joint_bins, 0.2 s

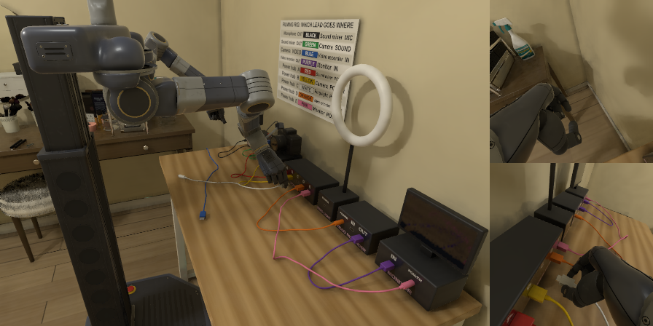R joints -11 85 -127 63 -106 86 -6, 540 -41 44, 36 2 -93, 7 -100 0, 6, tips 16 31 124, 16 60 125, 7 45 62, -10 43 56, -22 42 51. L joints 72 99 -127 91 -129 60 -37, 457 543 102, 32 3 -95, 9 -100 0, 9, tips 17 -30 107, 17 -65 108, 7 -43 74, -10 -40 66, -21 -39 60. Torso joints 581. Base. Camera 131 -900 567, 27 87 -43, 96 -29 0

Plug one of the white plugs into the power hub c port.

127 127 128 120 128 125 120 0 128 128 128 128 128 128 128 128 128 128 128 128 128 128 128 128 128 128 128 128 128 128 25 128 128 128 128 128 128 128 128 128 128 128 128 128 128 128 128 128 128 128
